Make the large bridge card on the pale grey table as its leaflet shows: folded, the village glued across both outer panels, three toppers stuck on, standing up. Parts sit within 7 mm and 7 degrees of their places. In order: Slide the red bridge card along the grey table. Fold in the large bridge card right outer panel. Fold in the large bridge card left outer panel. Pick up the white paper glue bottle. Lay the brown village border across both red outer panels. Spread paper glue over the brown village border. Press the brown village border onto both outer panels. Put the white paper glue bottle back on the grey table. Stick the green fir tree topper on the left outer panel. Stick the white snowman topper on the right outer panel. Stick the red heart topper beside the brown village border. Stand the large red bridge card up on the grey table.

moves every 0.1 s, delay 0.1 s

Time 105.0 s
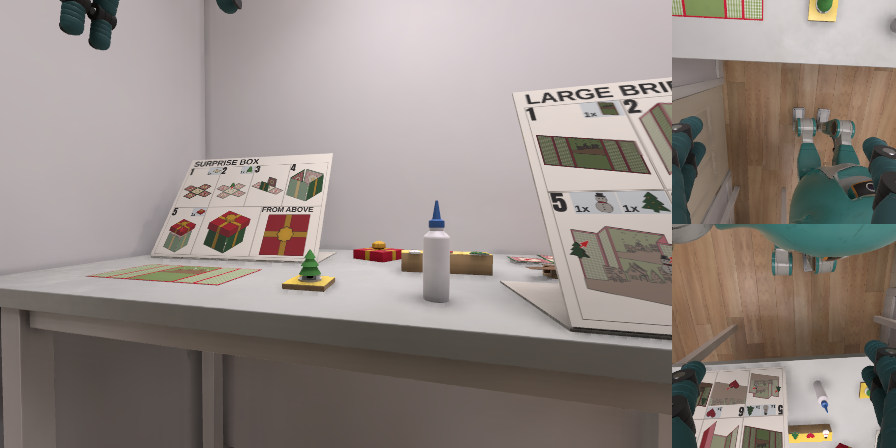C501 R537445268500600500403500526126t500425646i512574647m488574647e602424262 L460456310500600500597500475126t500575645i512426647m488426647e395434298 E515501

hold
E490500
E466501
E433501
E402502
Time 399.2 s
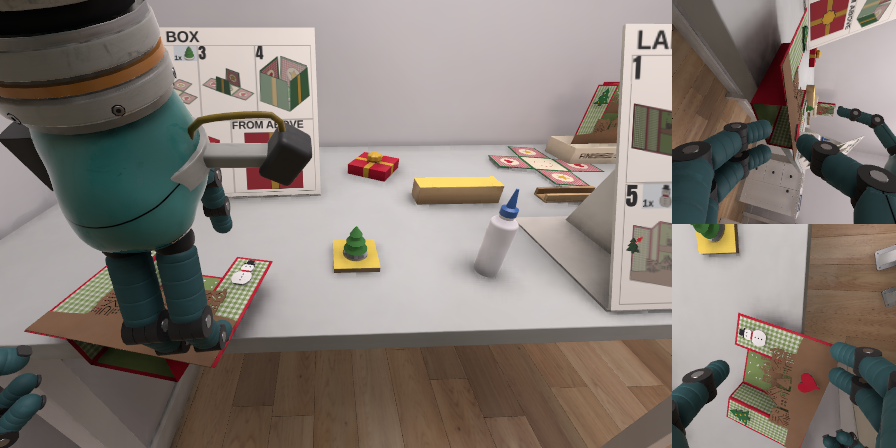C534 R476540292496595530511531405077t500448646i512542647m488542646e518422286 L441553276568526569519404519020t500519646i512482646m488482647e424543165 E476534

Rt500509500i500488500m500488500
Rt500509500i500488500m500488500
Rt500509500i500488500m500488500
Rt500511500i500488500m500488500
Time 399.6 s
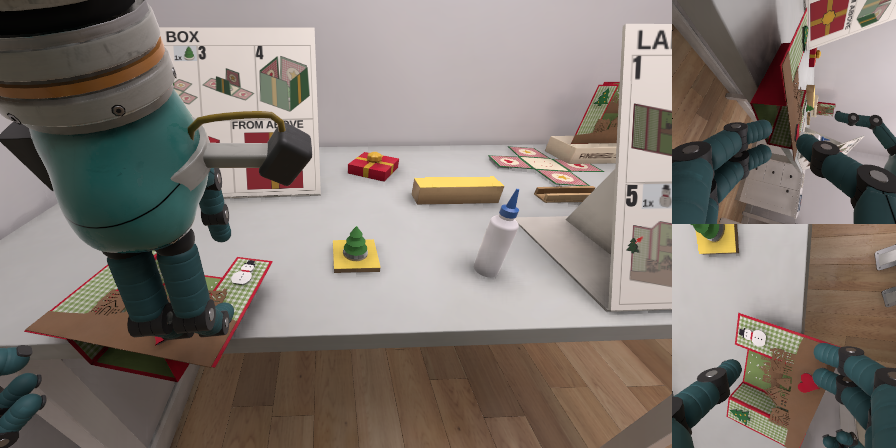C534 R476540292496595530511531405054t500458646i512529647m488528647e518422286 L441553276568526569519404519020t500519646i512482646m488482647e424543165 E476534

Rt500512500i500495500m500495500
Rt500512500i500495500m500495500
Rt500512500i500497500
Rt500503500i500499500m500499500
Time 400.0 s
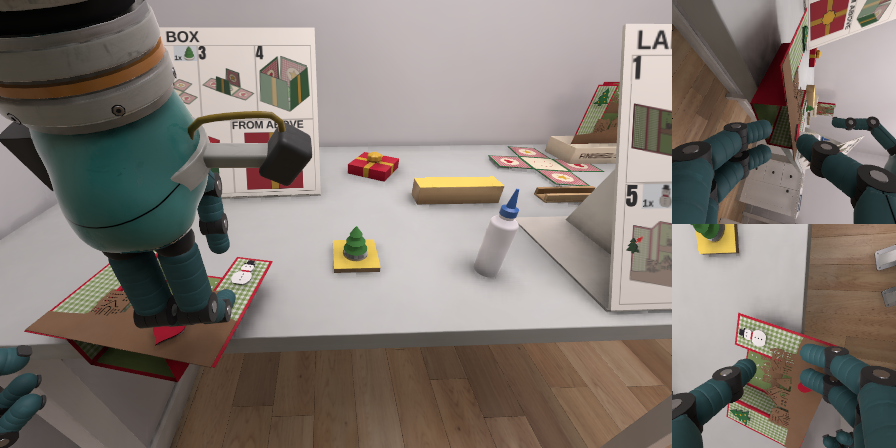C534 R476540292496595530511531405034t500470646i512521647m488521647e518422286 L441553276568526569519404519020t500519646i512482646m488482647e424543165 E476534

Rt500508498i500492498m500492498
Rt500504500i500499500m500499500
Rt500508498i500495499m500495499
Rt500517494i500488496m500489496
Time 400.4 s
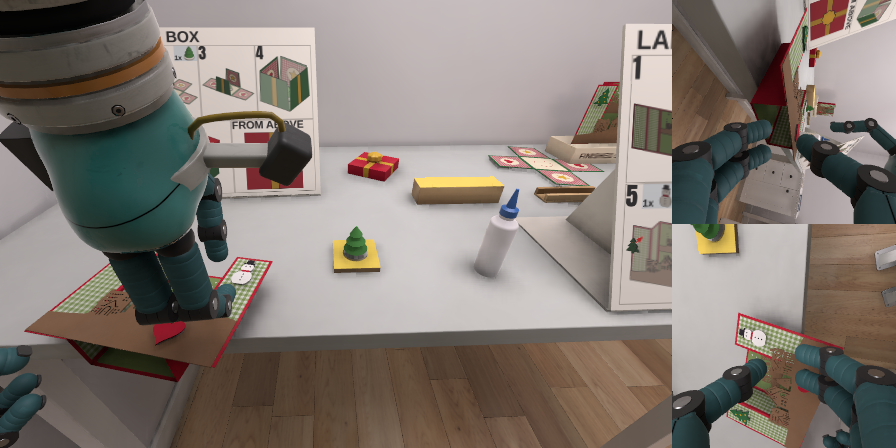C534 R476540292496595530511531405020t500479645i512516646m488516646e518422286 L441553276568526569519404519020t500519646i512482646m488482647e424543165 E476534

Rt500502500i500499500m500499500
Rt500497502i500504501m500505501
R501500502501498500500m500508503
R502499505502496501500
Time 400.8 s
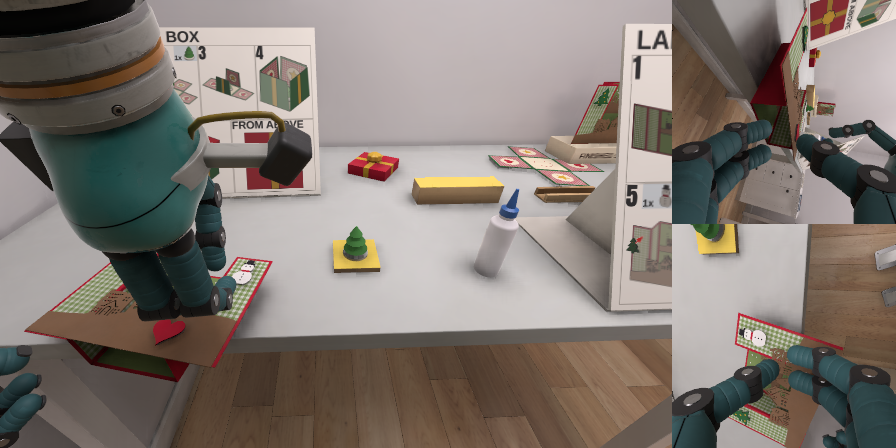C534 R476540292496595531511531405014t500484645i512514646m488514646e518422286 L441553276568526569519404519020t500519646i512482646m488482647e424543165 E476534

R504499507502493501500
R506499509503491502500m500501500
R507499511505488502500e511498507
R507498512505487502500e516502514
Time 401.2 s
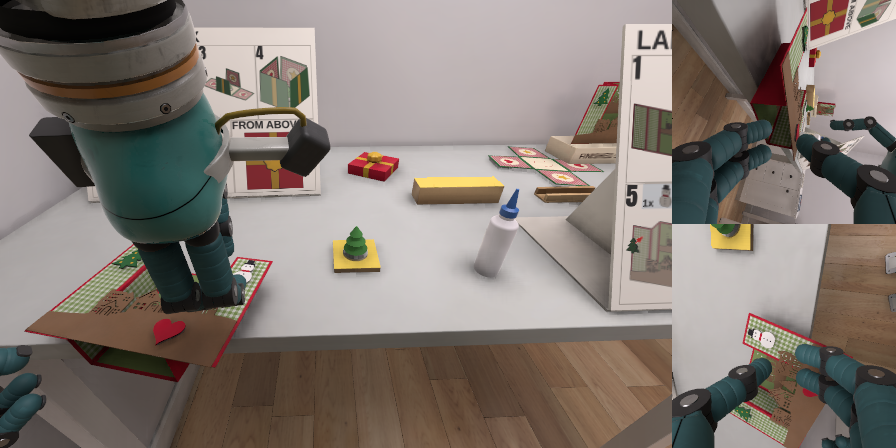C534 R478540296490594534521535409020t500481645i512517646m488518647e521421288 L441553276568526569519404519020t500519646i512482646m488482647e424543165 E476534

R508499512505487503500
R508501511505487503500
R506498510506487503500
R506500508505487503500
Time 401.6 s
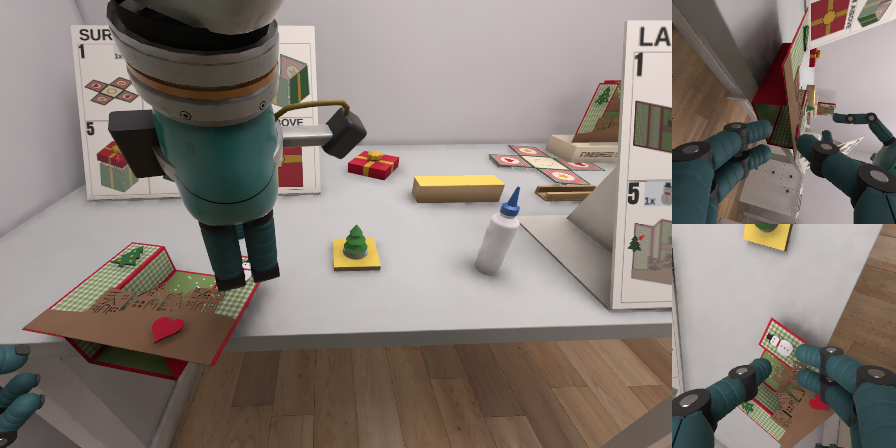C534 R480539301479590538537543418020t500481646i512517646m488518647e528421293 L441552276568526569519404519020t500519646i512482646m488482647e424543165 E476534

R506500508505487503500
R506500507505487503500
R506500505506487503500
R505501504506487503500
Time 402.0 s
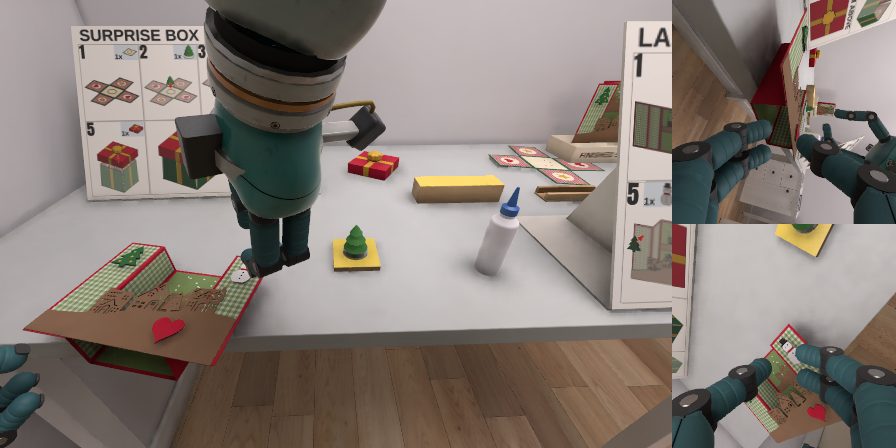C534 R483539304468586540550551430020t500481646i512517646m488518647e535424298 L441552276568526569519404519020t500519646i512482646m488482647e424543165 E476534

R505501502505487503500
R505500502505488504500e524513514
R505501501506490506500e531523519
R504503500507492509500
